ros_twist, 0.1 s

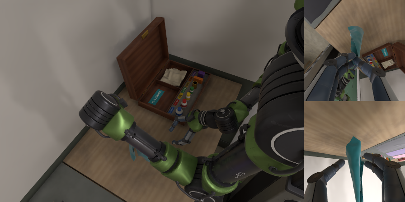R 329 35 173, 53 52 -67, -70 71 0, 45, tips 0 -32 145, 12 30 146, -12 32 147. L 450 164 357, -20 -24 -95, 77 -64 0, 0, tips 0 6 147, 12 -6 148, -12 -4 149. Base. Camera 173 450 983, 32 -52 -79, -87 -49 -3

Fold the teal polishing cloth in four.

right_twist: {linear: {x: 0.000, y: 0.000, z: 0.000}, angular: {x: 0.00, y: 0.00, z: 0.00}}
right_gripper: {position: 0.045}
right_thumb: {thumb_x: 0.000, thumb_y: 0.000, thumb_z: 0.000}
right_index: {index_x: 0.000, index_y: 0.000, index_z: 0.000}
right_middle: {middle_x: 0.000, middle_y: 0.000, middle_z: 0.000}
left_twist: {linear: {x: 0.000, y: 0.000, z: 0.000}, angular: {x: 0.00, y: 0.00, z: 0.00}}
left_gripper: {position: 0.000}
left_thumb: {thumb_x: 0.000, thumb_y: 0.000, thumb_z: 0.000}
left_index: {index_x: 0.000, index_y: 0.000, index_z: 0.000}
left_middle: {middle_x: 0.000, middle_y: 0.000, middle_z: 0.000}
cmd_vel: {linear: {x: 0.000, y: 0.000}, angular: {z: 0.00}}
